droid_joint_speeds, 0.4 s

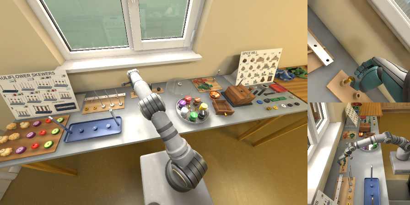R joints -29 52 -24 57 14 38 8, 670 173 86, 0 0 -100, 100 5 0, 17, tips 13 24 104, 18 54 106, 4 54 105. Torso joints 446. Base. Camera 16 143 635, 64 -13 -75, -20 -98 0

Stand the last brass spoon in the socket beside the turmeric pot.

[0.00, 0.01, 0.01, 0.03, 0.00, -0.04, 0.00, 0.78, 0.000, 0.000, 0.000, 0.000, 0.000, 0.000, 0.000, 0.000, 0.000, 0.000, 0.000, 0.000, 0.000]
